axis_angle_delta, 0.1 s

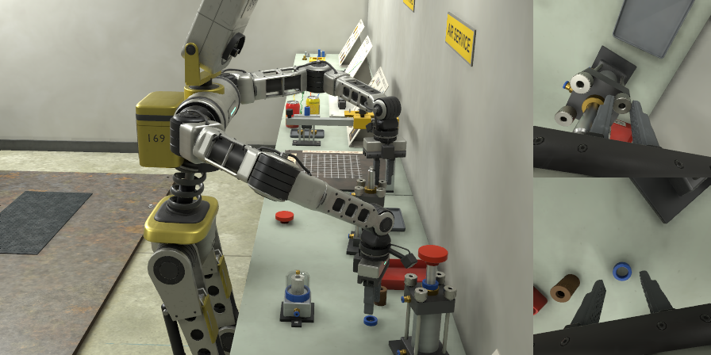R 476 -295 54, 0 0 -100, -28 -96 0, 50. L 513 141 197, 0 0 -100, 98 20 0, 24. Base. Camera 388 -1694 865, -10 93 -34, 99 11 0

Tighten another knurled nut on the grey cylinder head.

right position: 0.0 0.0 0.0
left position: 0.0 0.1 0.0; rotation: 0.00 0.00 -1.00 19.3; gripper: 0.0
